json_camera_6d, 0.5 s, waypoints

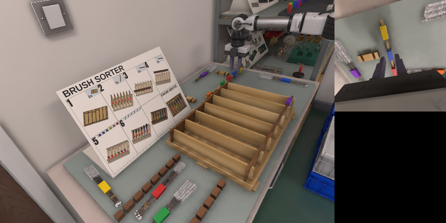R 358 -229 1018, 10 81 58, 75 32 -58, 26. Base. Camera 1308, -10 -81 -58
{"arm": {"position": [0.358, -0.229, 1.018], "rotation": [0.652, -0.494, 0.575, 0.751, 0.320, -0.577], "gripper": 0.026}, "base": [0.000, 0.000, 0.000]}

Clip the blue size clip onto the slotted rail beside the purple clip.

{"arm": {"position": [0.360, -0.205, 1.036], "rotation": [0.653, -0.494, 0.574, 0.751, 0.321, -0.577], "gripper": 0.026}, "base": [0.000, 0.000, 0.000]}
